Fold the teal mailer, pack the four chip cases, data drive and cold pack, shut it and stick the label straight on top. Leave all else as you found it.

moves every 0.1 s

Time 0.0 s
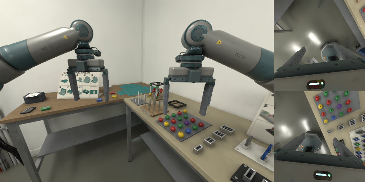C517 R545543333500600500600500492128e615515306 L450537352500600500600500492128e386508311 E504517

R500499499 L500499499
R500498499 L500498499
R500495499e499497501 L500495499e501497502
R500491499e500493501 L500490499e501492501
R500485499e500487501 L500485499e501486501
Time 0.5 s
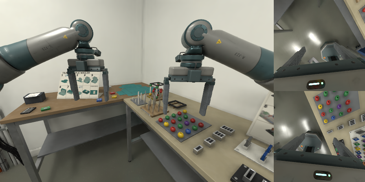C517 R545543333500600500600500492128e615514306 L450537352500600500600500492128e386508311 E504517

R501480498e500483501 L500480498e501482501
R501475498e499478501 L501475498e502478502
R500471499e499475501 L501471498e503475502
R500468499e498473501 L501468499e503473502
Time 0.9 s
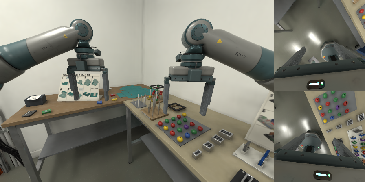C517 R545542333500600500600500492128e615514306 L450536352500600500600500492128e387508311 E504517

R500469499e498473501 L500469499e503472501
R500471499e499474501 L500471499e502473501
R500473499e499475501 L500473499e501475501
R500474499e499476501 L501473499e502475502
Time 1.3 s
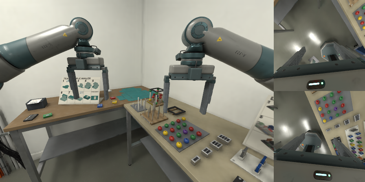C517 R545541333500600500600500492128e615512306 L450535352500600500600500492128e387506311 E504517

R500475499e500476501 L500474499e501476502
R500474499e500476501 L501473499e501475502
R500472499e500475501 L500473499e501474502
R500471498e499474501 L500471498e502473502
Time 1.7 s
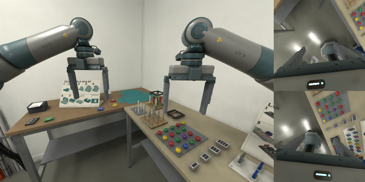C517 R545542333500600500600500492128e615512305 L450535352500600500600500492128e387506311 E504517

R500472498e499475501 L500472498e501474502
R500473498e500475501 L500473498e501475502
R500473499e499475501 L501473499e501474502
R501472499e499474501 L501472499e502474502
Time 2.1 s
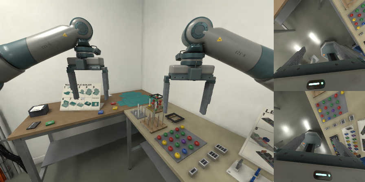C517 R545542333500600500600500492128e615514305 L450535352500600500600500492128e387507311 E504517

R501472499e499475501 L501472499e502474501
R501473499e499476501 L500473499e502475502
R500475499e500477501 L500474499e501476502
R500474499e499476501 L500474499e501475502
